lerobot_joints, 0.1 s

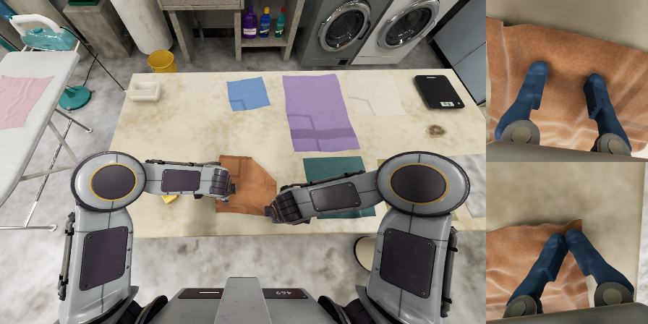R joints 119 11 44 132 43 1 -72, 258 -116 846, 0 0 -100, -100 1 0, 0. L joints 116 2 43 108 40 -12 -79, 334 71 836, 0 0 -100, 100 0 0, 36. Torso joints 463. Base. Head 0 69. Camera 216 0 1480, 36 0 -93, 0 -100 0
{"right_j1.pos": 119.3, "right_j2.pos": 11.4, "right_j3.pos": 44.2, "right_j4.pos": 131.7, "right_j5.pos": 42.6, "right_j6.pos": 1.0, "right_j7.pos": -71.7, "right_grip.pos": 0, "left_j1.pos": 115.8, "left_j2.pos": 1.8, "left_j3.pos": 42.8, "left_j4.pos": 108.0, "left_j5.pos": 39.6, "left_j6.pos": -12.3, "left_j7.pos": -79.2, "left_grip.pos": 50, "t1.pos": 462.5, "forward.pos": 0.0, "left.pos": 0.0, "turn_left.pos": 0.0, "pan.pos": 0.1, "tilt.pos": 68.8}

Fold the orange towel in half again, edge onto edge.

{"right_j1.pos": 118.4, "right_j2.pos": 11.1, "right_j3.pos": 43.7, "right_j4.pos": 131.2, "right_j5.pos": 42.3, "right_j6.pos": 1.7, "right_j7.pos": -72.1, "right_grip.pos": 1, "left_j1.pos": 115.2, "left_j2.pos": 1.6, "left_j3.pos": 42.5, "left_j4.pos": 107.8, "left_j5.pos": 39.5, "left_j6.pos": -12.0, "left_j7.pos": -79.3, "left_grip.pos": 51, "t1.pos": 462.2, "forward.pos": 0.0, "left.pos": 0.0, "turn_left.pos": 0.0, "pan.pos": 0.1, "tilt.pos": 68.8}
